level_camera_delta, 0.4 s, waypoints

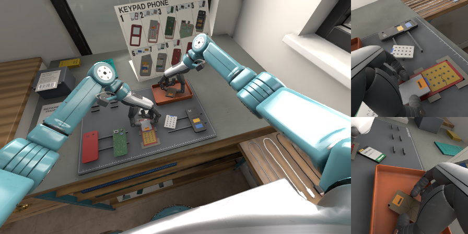R -17 464 462, -8 94 -34, -97 0 23, 22, tips 17 21 107, 17 72 108, 6 45 63. L -109 468 293, 5 91 -42, -96 -8 -29, 19, tips 17 -23 107, 17 -69 108, 6 -45 62. Base. Camera 479, 0 81 58, 100 0 0

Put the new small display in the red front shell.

R508475482500482500502t500498500i500502500m500499506 L502500503500500500485t500495498i501506498m500500500 B499500500
